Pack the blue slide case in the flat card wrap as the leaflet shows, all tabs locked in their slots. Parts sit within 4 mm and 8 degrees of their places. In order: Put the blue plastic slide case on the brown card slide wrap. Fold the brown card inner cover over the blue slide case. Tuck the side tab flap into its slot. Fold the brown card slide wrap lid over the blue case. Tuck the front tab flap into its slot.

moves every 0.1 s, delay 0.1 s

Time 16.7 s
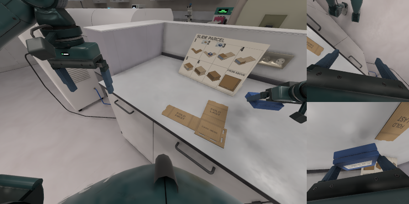C543 R619578336509579561401500515097e638540231 L455548316500600500400500509110e391526294

R449500494
R449500495499499501500e499500520 Le501500500
R451501497499498500500
R452500499
R453502499500499500500
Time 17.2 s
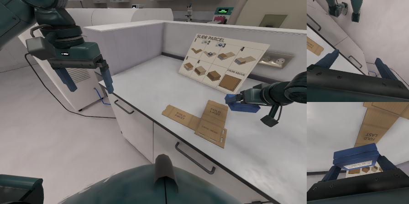C543 R593578334509579560401501513097e637540243 L455548316499600500400500509110e391526294

R455501500
R457500500500499501500
R457499501
R459500502500499500500e484501539
R460501502e483499538
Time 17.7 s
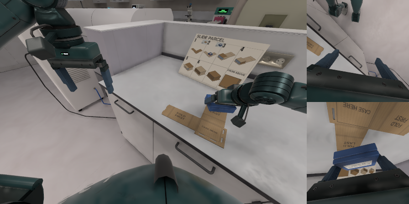C543 R573578334507579561401500512097e632542258 L455548316499600500400499509110e391526294

R464501502500499500500
R467501502
R470501503
R472500504
R476500503
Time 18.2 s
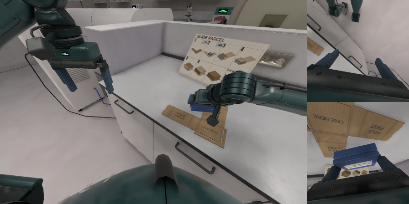C543 R555579335507579561401500512097e623543276 L455548316499600500400499509110e391526294

R480500502500499500500
R488501501
hold
hold
hold
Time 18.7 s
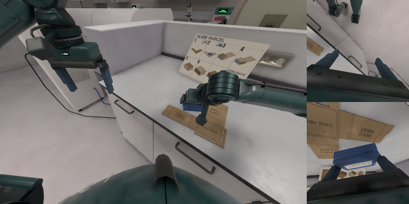C543 R548579336506579561401500511097e617543283 L455548316500600500400500509110e391526294

hold
R500499500 B500500499
B500503492
B500509478
B500516462
B501521448
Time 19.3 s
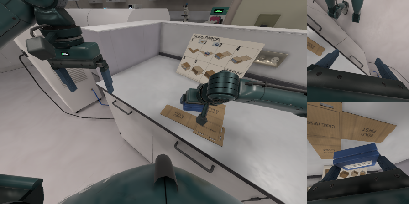C543 R550579335508579560401500514097e616543280 L456548317500600500401500512110e392526297

B501525437
B502528429
B502530426
B502530426
B502528430
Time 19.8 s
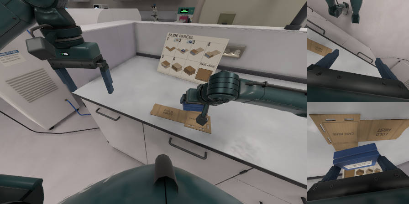C543 R549579333509579560401500516097e614543276 L455548318500600500401500514110e390526299

B501524438
B501520449
B500514464
B500508480
hold
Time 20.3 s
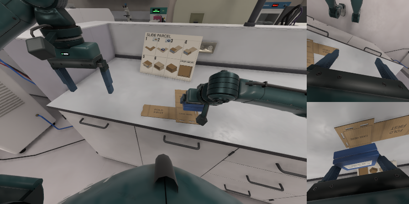C543 R545579336507579561401500511097e613543282 L452548317500600500400500510110e388526295

hold
hold
hold
hold
R497504501
R495509503
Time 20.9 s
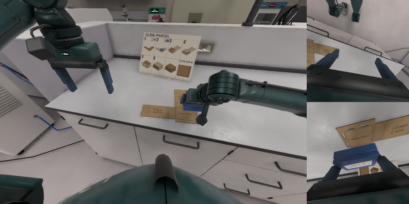C543 R544579337506579561401500510097e613543284 L451548316500600500400500508110e388526294

R493514503
R493516503501501500500
R493518503
R494520503
R496520502
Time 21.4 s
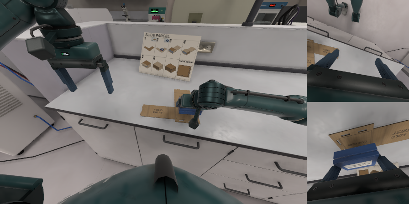C543 R541587339507579561401500511097e610547286 L451548316500600500400500508110e388526294

R498520500
R499516500
R499513500500501500500
R500507500
hold
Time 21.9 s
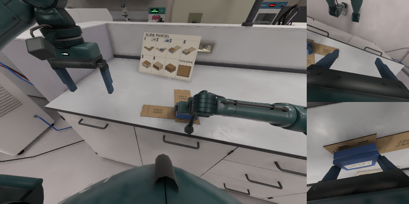C543 R540597339508579561401500512097e609553287 L451548316500600500400500508110e388526294

hold
hold
R499500500
hold
R499501500
R500502500
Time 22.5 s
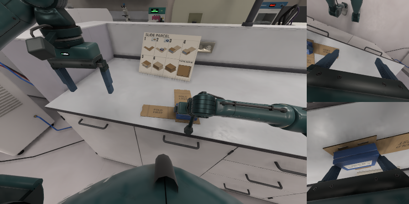C543 R540597339508579561401500512097e609553287 L451548316500600500400500508110e388526294

R500502500
R500502500
R500502500
hold
R500500500500500500500
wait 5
R500500500500500500514
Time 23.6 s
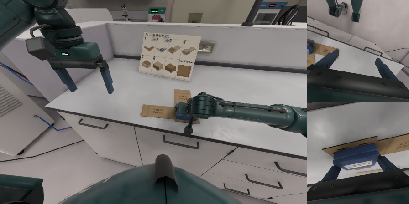C543 R540597339508578562401500512097e609554287 L451548316500600500400500508110e388526294

hold
hold
hold
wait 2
R500494499 L501502502501502499460
R500488498 L503504503502504498460e497499497
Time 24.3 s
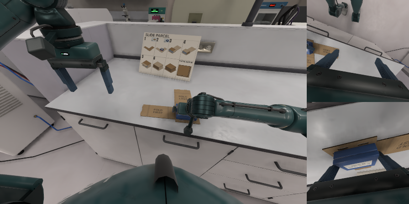C543 R540597339508579561401500512110e609553287 L451548316500600500400500509110e388527294

R500483498 L503506505502506497460e495499495
R500482498 L504507506503507496460e495499494
R500482498 L504508507503508496460e494499493
R499483498500499499500 L505508507504509496460e494498493
R497488498498496498500 L505509507504509495464e494500493
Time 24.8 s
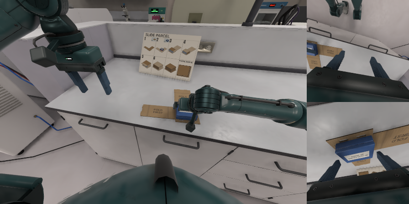C543 R540588338508578562401500512110e609549287 L454551319506600504402505521068e385526291

R494493500497492498500 L506510507504510495500e495506496
R493496501496489497500 L507511508504511495500
R492496501495488496500 L507511509505511494500
R490496501495487496500 L507511509505511494500
R488496501495486496500 L507511510505512494500
